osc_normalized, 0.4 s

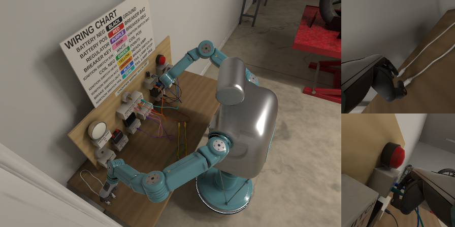R 615 -223 1027, 41 -35 -84, 4 -91 41, 1, tips 19 35 106, 18 57 108, 7 45 62. L 514 592 834, -5 0 -100, -14 -99 0, 10, tips 18 -29 106, 18 -65 108, 6 -44 74. Base. Camera 15 678 1927, 35 -52 -78, -87 -49 -6

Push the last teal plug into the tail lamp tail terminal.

[0.000, 0.000, 0.000, 0.000, 0.000, 0.000, 0.96, -0.008, -0.083, 0.039, -0.020, 0.089, 0.059, 0.000, 0.000, 0.000, 0.000, 0.000, 0.000, 0.000, 0.000, 0.000, 0.79, 0.000, 0.000, 0.000, 0.000, 0.000, 0.000, 0.000, 0.000, 0.000, 0.000, 0.000, 0.000]
